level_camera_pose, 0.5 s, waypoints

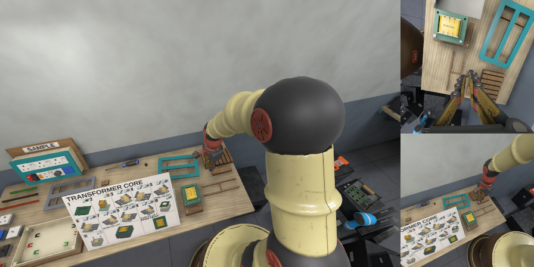R 54 751 431, 0 100 1, -50 -1 87, 8. Base. Camera 1681, 0 75 66, 100 0 0
R514688358500600501450499587008 B500500500

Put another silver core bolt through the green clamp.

R485685342500600500442500582005
